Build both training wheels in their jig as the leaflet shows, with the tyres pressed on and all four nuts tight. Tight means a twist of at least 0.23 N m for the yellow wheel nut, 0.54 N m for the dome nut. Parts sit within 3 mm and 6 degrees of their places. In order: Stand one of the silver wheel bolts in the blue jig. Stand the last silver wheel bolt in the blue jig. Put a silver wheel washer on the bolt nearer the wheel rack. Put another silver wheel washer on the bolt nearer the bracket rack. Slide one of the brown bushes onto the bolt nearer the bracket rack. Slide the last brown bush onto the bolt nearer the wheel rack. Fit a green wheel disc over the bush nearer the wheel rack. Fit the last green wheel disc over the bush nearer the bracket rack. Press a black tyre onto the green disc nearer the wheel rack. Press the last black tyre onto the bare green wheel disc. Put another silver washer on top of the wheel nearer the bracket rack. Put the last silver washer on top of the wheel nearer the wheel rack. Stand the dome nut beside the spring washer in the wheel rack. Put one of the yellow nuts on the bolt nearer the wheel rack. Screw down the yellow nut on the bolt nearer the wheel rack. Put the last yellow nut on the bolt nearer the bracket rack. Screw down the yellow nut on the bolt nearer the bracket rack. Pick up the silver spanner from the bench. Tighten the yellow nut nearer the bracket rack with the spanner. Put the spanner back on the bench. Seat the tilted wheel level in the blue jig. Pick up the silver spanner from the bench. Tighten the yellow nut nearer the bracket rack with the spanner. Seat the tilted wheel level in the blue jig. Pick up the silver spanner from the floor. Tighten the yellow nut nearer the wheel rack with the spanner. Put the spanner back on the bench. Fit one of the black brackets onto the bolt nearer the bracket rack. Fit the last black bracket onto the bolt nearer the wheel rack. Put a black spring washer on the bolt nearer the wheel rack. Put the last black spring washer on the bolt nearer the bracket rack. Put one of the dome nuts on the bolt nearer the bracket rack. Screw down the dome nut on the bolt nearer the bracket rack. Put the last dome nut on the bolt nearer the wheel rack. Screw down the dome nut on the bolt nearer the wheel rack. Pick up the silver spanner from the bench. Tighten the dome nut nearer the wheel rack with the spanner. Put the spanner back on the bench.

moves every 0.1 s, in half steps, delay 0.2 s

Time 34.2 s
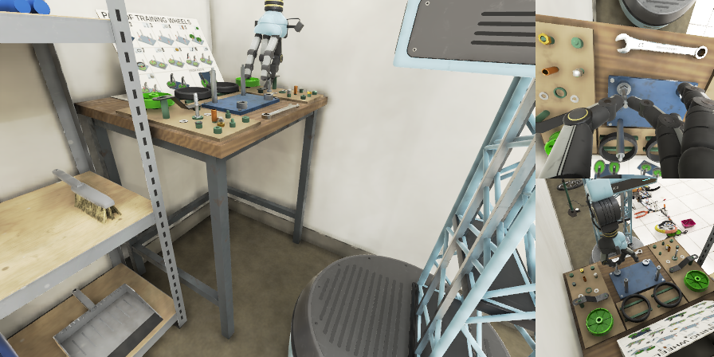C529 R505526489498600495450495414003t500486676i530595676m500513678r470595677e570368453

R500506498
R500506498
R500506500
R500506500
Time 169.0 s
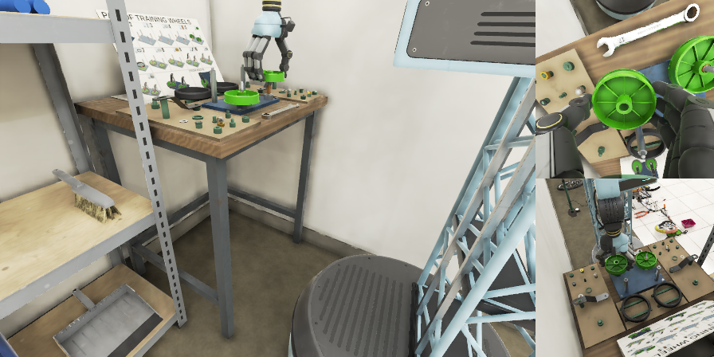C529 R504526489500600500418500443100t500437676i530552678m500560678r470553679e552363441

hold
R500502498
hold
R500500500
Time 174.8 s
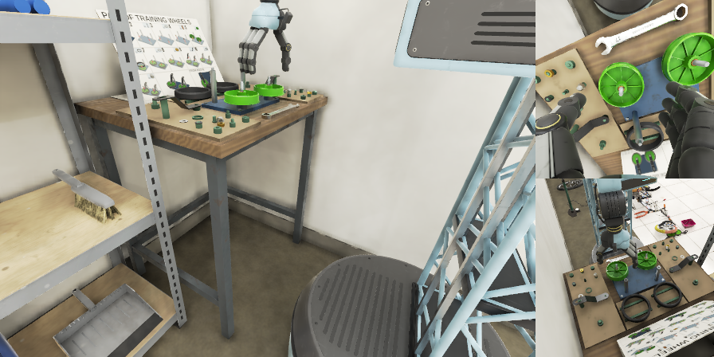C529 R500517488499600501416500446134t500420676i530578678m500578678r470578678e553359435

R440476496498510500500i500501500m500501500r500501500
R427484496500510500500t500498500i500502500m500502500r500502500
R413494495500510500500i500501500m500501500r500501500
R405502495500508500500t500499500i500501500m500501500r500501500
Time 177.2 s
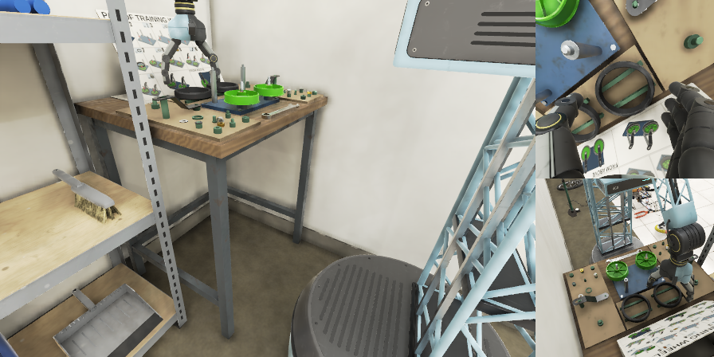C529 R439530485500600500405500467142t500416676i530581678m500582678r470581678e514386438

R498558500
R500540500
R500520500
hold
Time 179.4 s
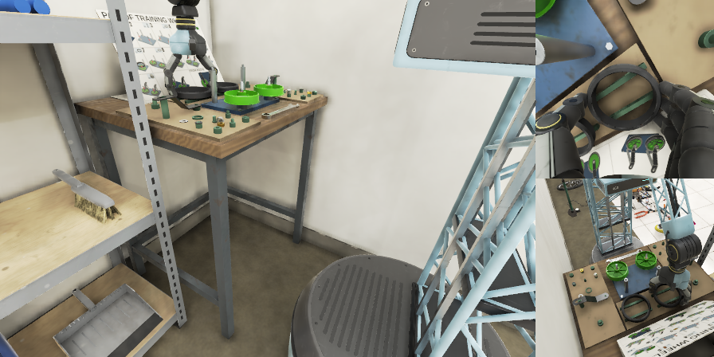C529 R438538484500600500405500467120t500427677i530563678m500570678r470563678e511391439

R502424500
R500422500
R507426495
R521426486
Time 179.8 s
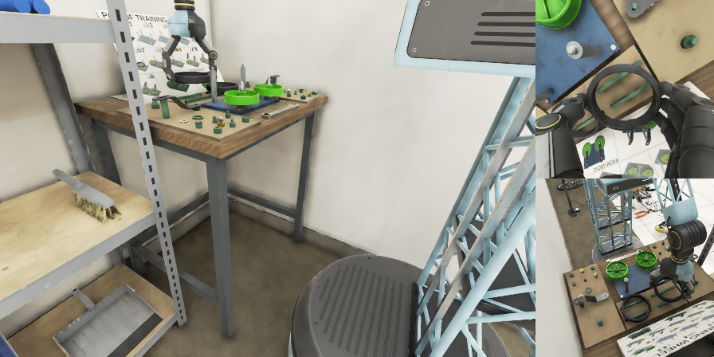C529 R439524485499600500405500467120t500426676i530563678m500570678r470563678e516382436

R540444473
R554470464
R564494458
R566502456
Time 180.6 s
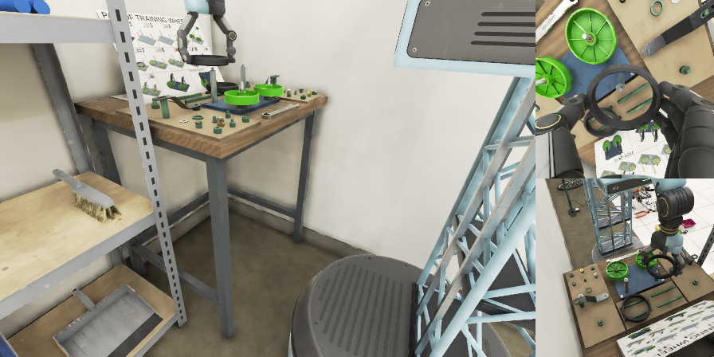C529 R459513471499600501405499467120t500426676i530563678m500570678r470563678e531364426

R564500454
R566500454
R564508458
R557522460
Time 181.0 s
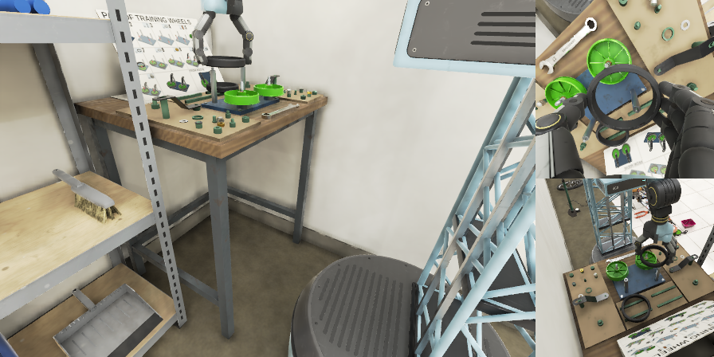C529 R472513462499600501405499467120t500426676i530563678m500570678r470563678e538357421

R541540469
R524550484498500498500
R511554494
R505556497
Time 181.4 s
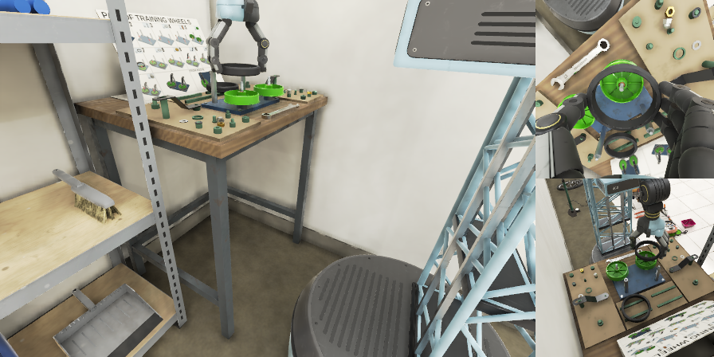C529 R481520456500600500405500467120t500426676i530563678m500570678r470563678e539356420

R503544496
R502522498
hold
hold
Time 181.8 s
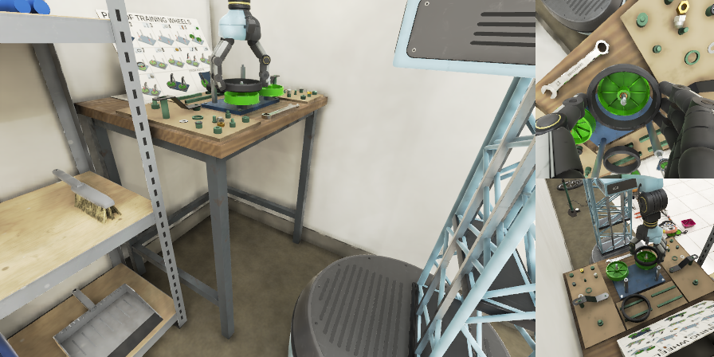C529 R482528456500600500405500467120t500426676i530563678m500570678r470563678e534361424

hold
R500500500
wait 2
R500504500
R500508500
R500512500
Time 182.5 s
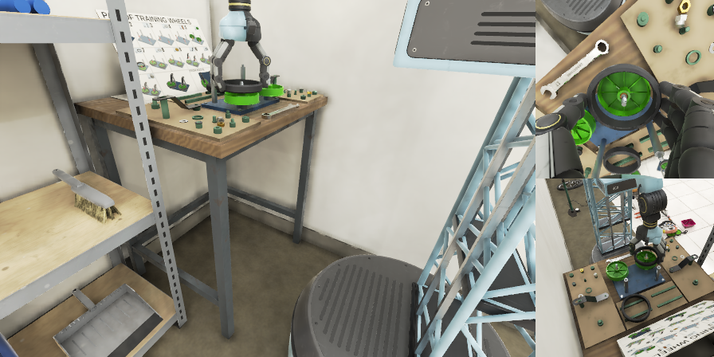C529 R482528456500600500405500467120t500426676i530563678m500570678r470563678e534361424

R502510500
R502508500
R500506500
R500506500
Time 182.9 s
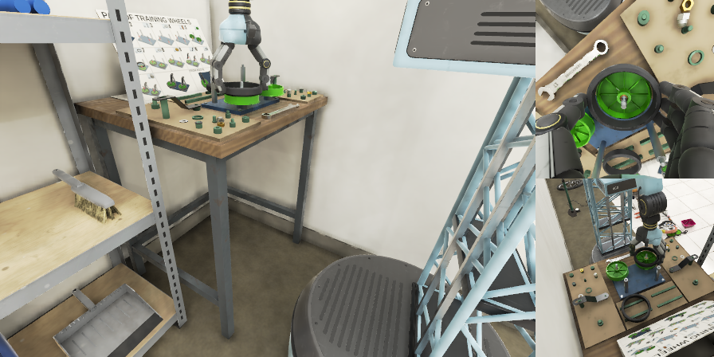C529 R482531456500600500405500467120t500426676i530563678m500570678r470563678e533362425

R500506500
R500506498
R500506500
hold
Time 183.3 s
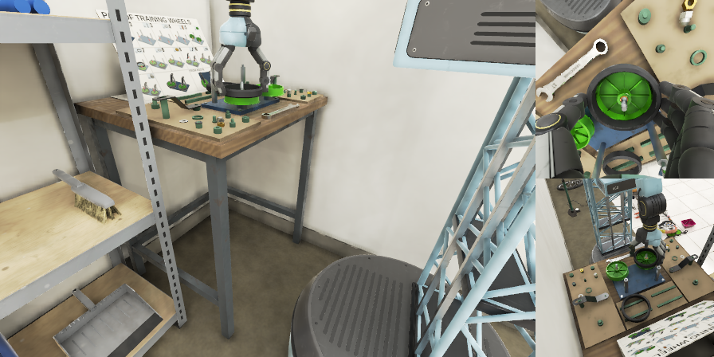C529 R482532456500600500405500467120t500426676i530563678m500570678r470563678e532363425

hold
hold
R500502498
R500504498
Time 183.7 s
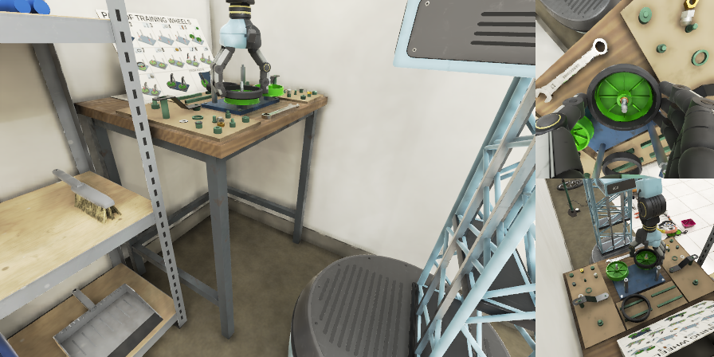C529 R482533456500600500405500467120t500426676i530563678m500570678r470563678e532363426

R500506498
R500506500
R500506500
R500506500
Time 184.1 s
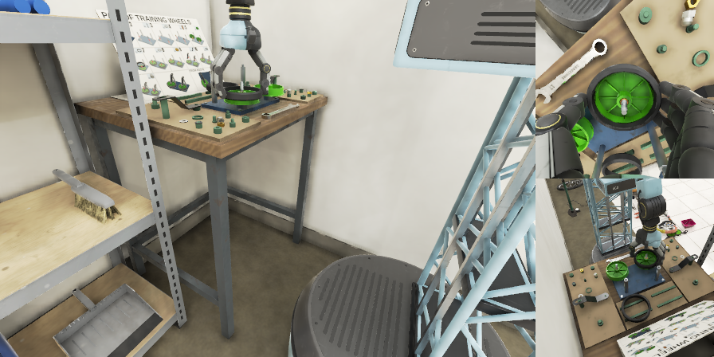C529 R482534455500600500405500467120t500426676i530563678m500570678r470563678e531364426

hold
hold
hold
R500502502
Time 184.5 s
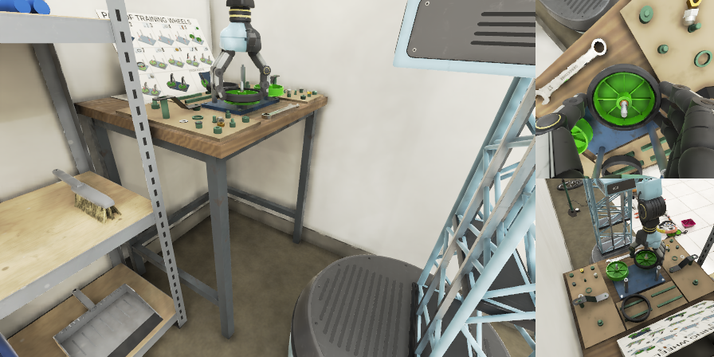C529 R482535455500600500405500467120t500426676i530563678m500570678r470563678e530364426

R500504502
R500506500
R500504500
hold
R500500500
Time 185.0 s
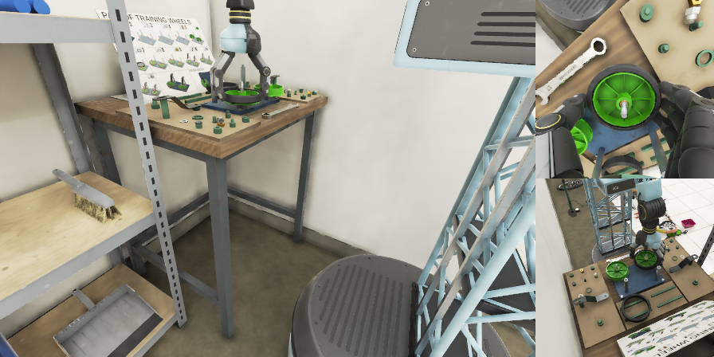C529 R482536456500600500405500467120t500426676i530563678m500570678r470563678e530365427

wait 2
R500502500
R500504500
R500506500
R500504500t500524500i500487500m500484500r500487500
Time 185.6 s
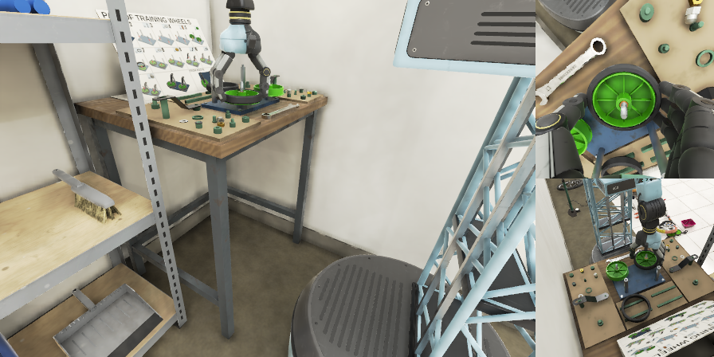C529 R482536456500600500405500467120t500426676i530563678m500570678r470563678e529365427

hold
R500504500
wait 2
R500506500
hold
R500508500
R502510500
hold
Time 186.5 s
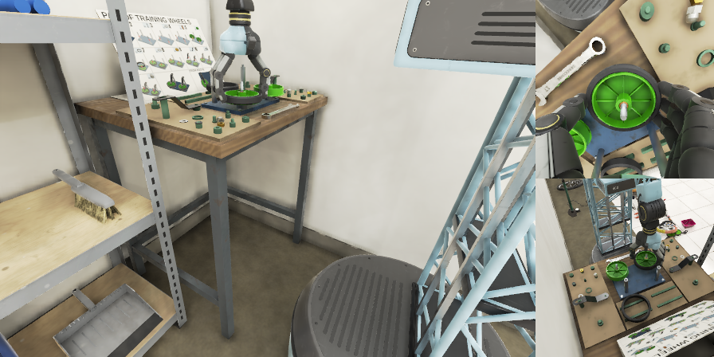C529 R482537456500600500405500467116t500428676i530561678m500567678r470561678e529366427

hold
hold
R500510500
R500512500
R502514500
R502514500
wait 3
R502516500
R502518500
R502520500
hold
R502520500
hold
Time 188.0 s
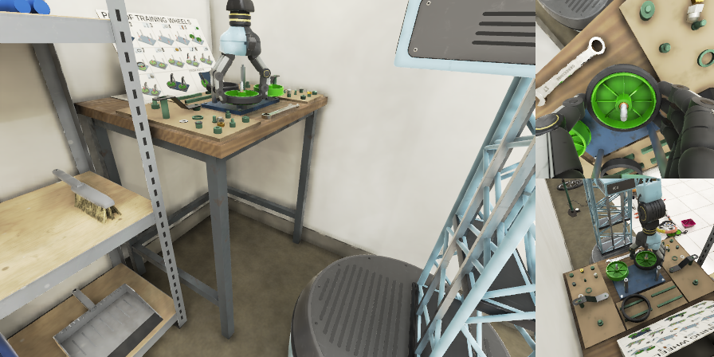C529 R482537456500600500405500467116t500428675i530561678m500567677r470561678e529366428

hold
R502520500
R502522498
hold
R502522500
R502522500
hold
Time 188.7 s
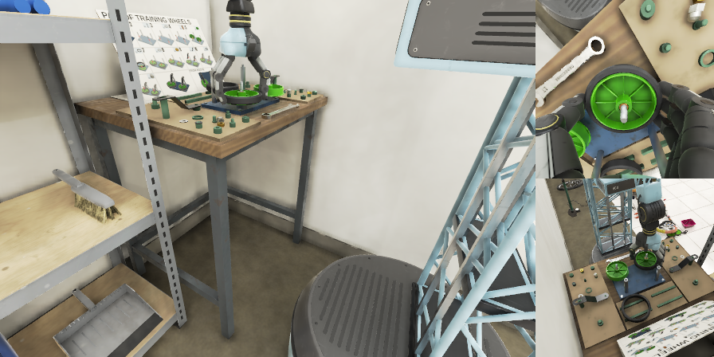C529 R482538456500600500405500467117t500427675i530561678m500568677r470561678e528366428

hold
hold
R502512498
R502506498
R502502498
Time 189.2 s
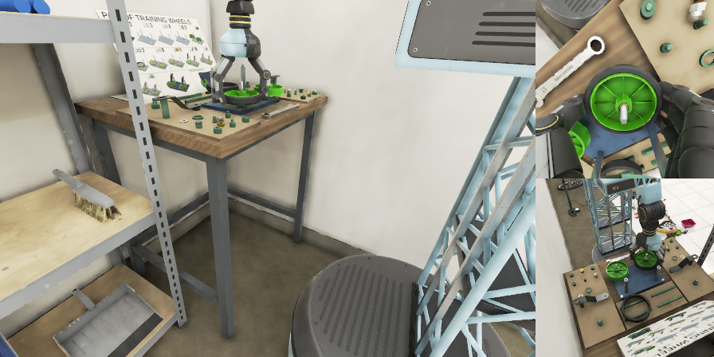C529 R482538456500600500405500467117t500427675i530561678m500568677r470561678e528366428

R502496498
R502494498
R500492500
R500492500
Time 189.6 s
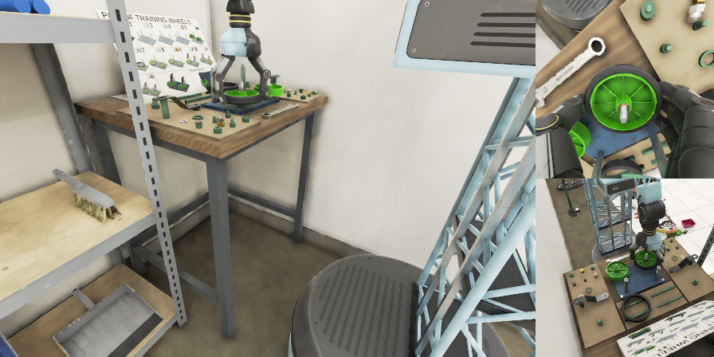C529 R482537456500600500405500467117t500427675i530561678m500568677r470561678e529366428

R500494500
hold
hold
hold
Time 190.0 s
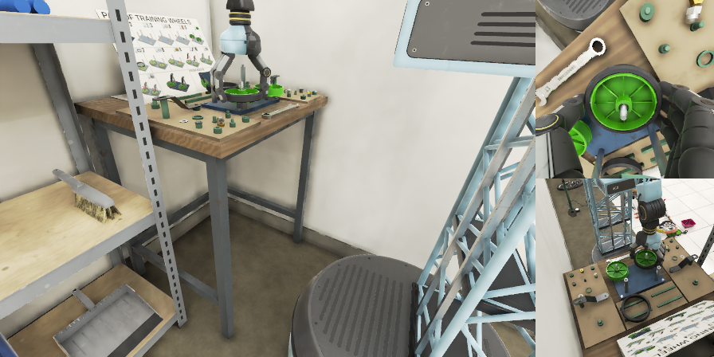C529 R482536456500600500405500467117t500427675i530561678m500568677r470561678e529365427

R502502500
R502504500
R500506500
R500506500
R500504500
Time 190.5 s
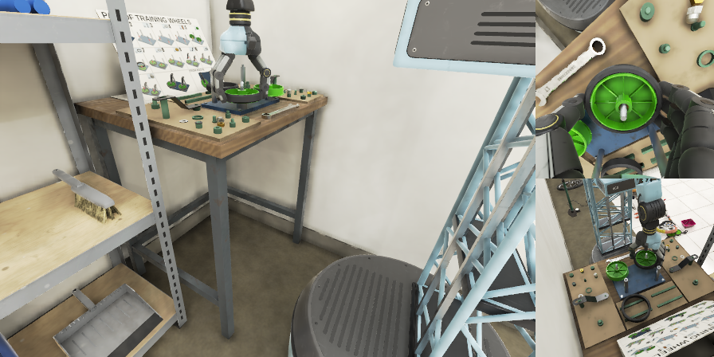C529 R482537456500600500405500467117t500427675i530561678m500568677r470561678e529366428

hold
hold
R500500500t500519502i500491500m500488501r500491500
Rt500506501i500497500m500496500r500497500
Rt500499500i500501500m500501500r500501500
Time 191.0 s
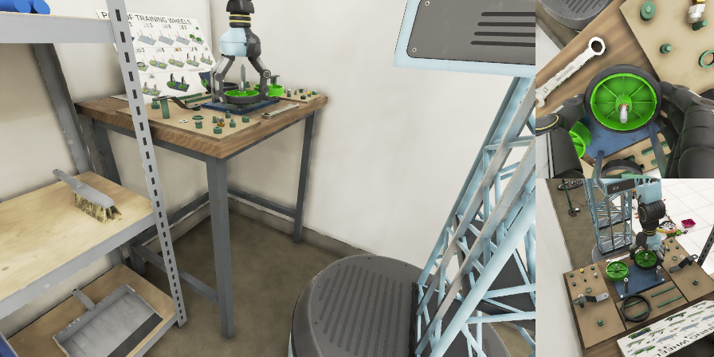C529 R482538456500600500405500467117t500427675i530561678m500568677r470561678e529366428

hold
Ri500501500m500501500r500501500
Rt500499500i500501500m500501500r500501500
Rt500497500i500503500m500503500r500503500
Rt500495500i500509500m500506500r500509500
Rt500494500i500513500m500508501r500513500
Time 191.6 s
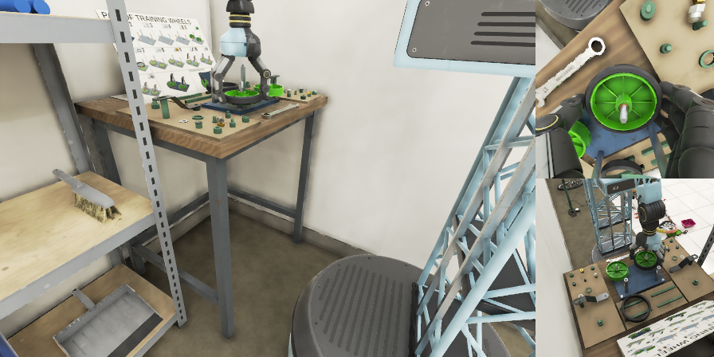C529 R482538456500600500405500467123t500424675i530564678m500570677r470563678e529366428

Rt500495501i500513500m500509501r500513500
Rt500495501i500511500m500508501r500511500
Rt500496501m500504500
Rm500501500
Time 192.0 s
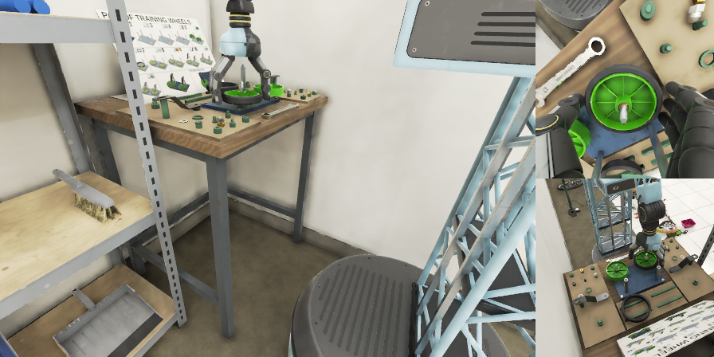C529 R482538456500600500405500467140t500418675i530578678m500581678r470578678e529366428

Rt500499500m500499500
Rt500501500
Rt500501500
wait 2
R500480500
R500458502
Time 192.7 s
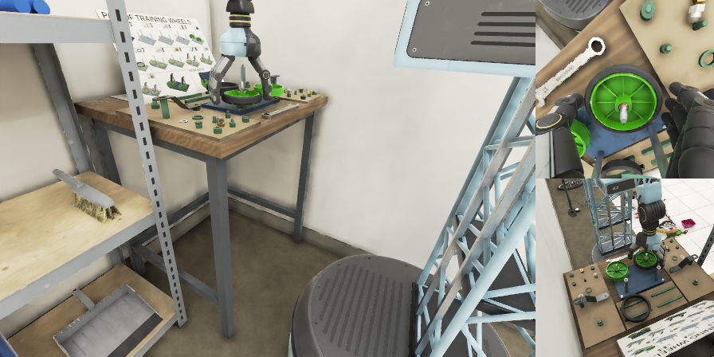C529 R482538456500600500405500467142t500416676i530582678m500582678r470581678e529366428

R502444500
R502442502
R498434508500500500500
R494424519
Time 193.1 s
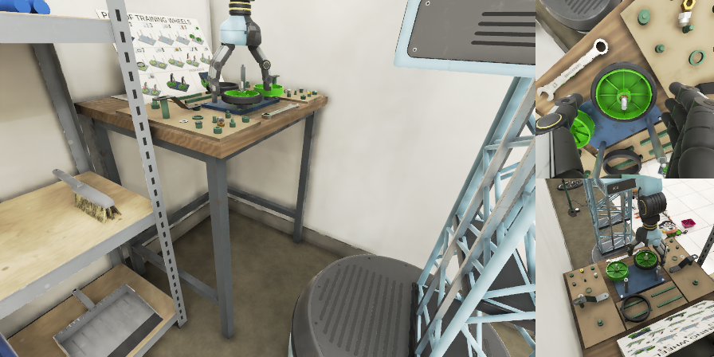C529 R482528456500600500405500467142t500416676i530582678m500582678r470581678e534360424

R492436531500502500500e528478481
R487458542
R486472550
R483476552500502500500
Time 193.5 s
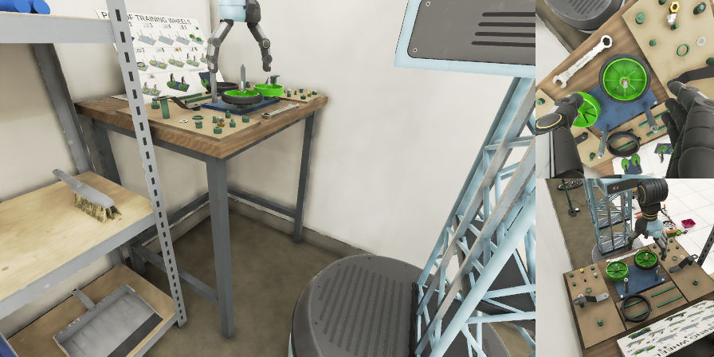C529 R481515461500600500405500468142t500416676i530582678m500582678r470581678e540356420

R482484560500504500500
R476494569500504500500
R474500576500504500500
R474502576
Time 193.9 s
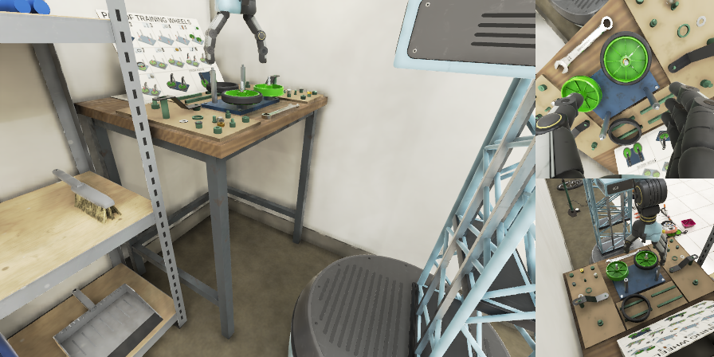C529 R476512473500600500405500470142t500416676i530582678m500582678r470581678e540358425

R473500574500502500500
R473500574500502500500
R475500574502504500500
R472500576
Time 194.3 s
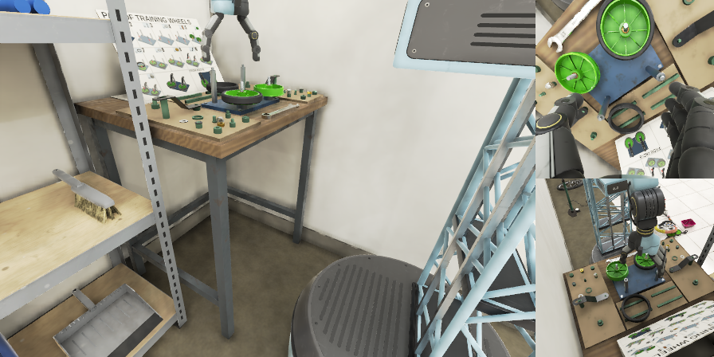C529 R471512489500600499404500472142t500416676i530582678m500582678r470581678e537365433

R470500576502504500500
R473504574
R477512565
R479522553502502502500
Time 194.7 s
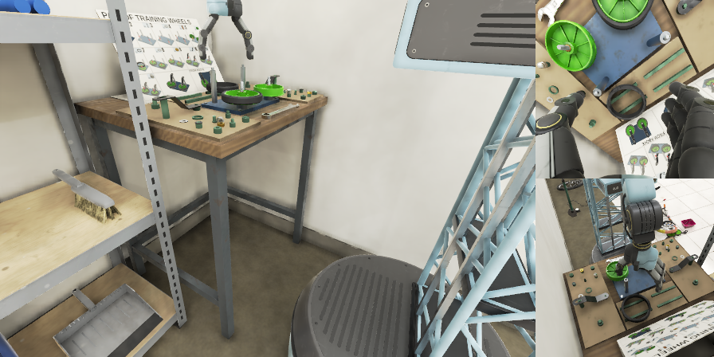C529 R465512504501600500403500474142t500416676i530582678m500582678r470581678e533373441

R478528547502504502500
R481530543
R485540532
R493550517
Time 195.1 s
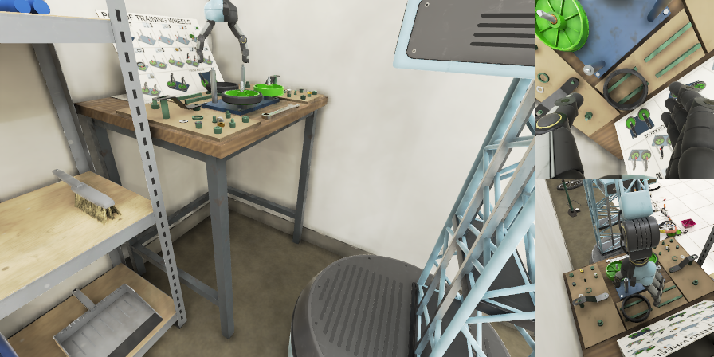C529 R461517514500600500403500476142t500416676i530582678m500582678r470581678e529382448

R496558507
R499556506
R499536504
R500514500500500500500
